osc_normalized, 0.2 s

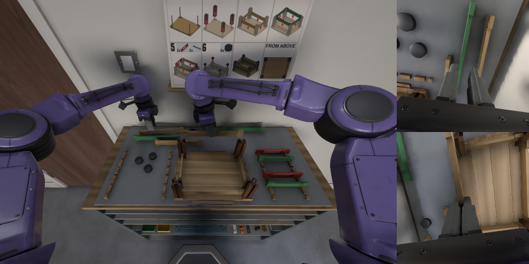R 517 -62 181, 1 -26 -97, -100 0 -1, 7. L 629 215 111, 0 0 -100, 100 -2 0, 20. Base. Camera 130 -1 591, 69 -1 -72, -1 -100 0

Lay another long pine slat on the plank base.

[-0.008, 0.003, -0.061, -0.002, 0.005, -0.009, 1.00, 0.000, 0.000, 0.000, 0.000, 0.000, 0.000, 0.57, 0.000, 0.000, 0.000]
